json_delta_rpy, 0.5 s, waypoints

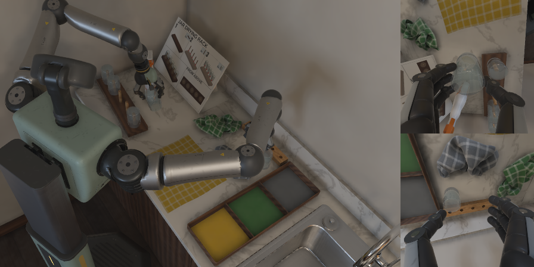R 638 -418 1084, 22 13 -97, 31 93 19, 81, tips 0 -50 145, 23 48 146, 0 48 146, -23 48 146. L 523 63 1132, 17 -12 -98, -79 58 -21, 54, tips 0 37 145, 23 -28 147, 0 -34 146, -23 -24 147. Base. Camera -400 -730 2320, 56 32 -76, 57 -82 8

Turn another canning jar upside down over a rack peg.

{"right": {"position": {"x": 24.5, "y": -42.0, "z": -55.5}, "rotation": {"roll": -10.7, "pitch": 2.3, "yaw": -2.9}, "thumb": {"thumb_x": 0.0, "thumb_y": 0.4, "thumb_z": 0.0}, "index": {"index_x": 0.0, "index_y": 0.0, "index_z": -0.1}, "middle": {"middle_x": 0.0, "middle_y": 0.3, "middle_z": 0.0}, "ring": {"ring_x": 0.0, "ring_y": -0.1, "ring_z": 0.8}}, "left": {"position": {"x": -7.5, "y": 124.6, "z": -10.7}, "rotation": {"roll": 14.1, "pitch": 3.2, "yaw": 4.4}, "grip": 0.31, "thumb": {"thumb_x": 0.0, "thumb_y": -13.1, "thumb_z": -2.1}, "index": {"index_x": 0.0, "index_y": 7.1, "index_z": -1.4}, "middle": {"middle_x": 0.0, "middle_y": 7.2, "middle_z": -0.8}, "ring": {"ring_x": 0.0, "ring_y": 6.1, "ring_z": -1.3}}}
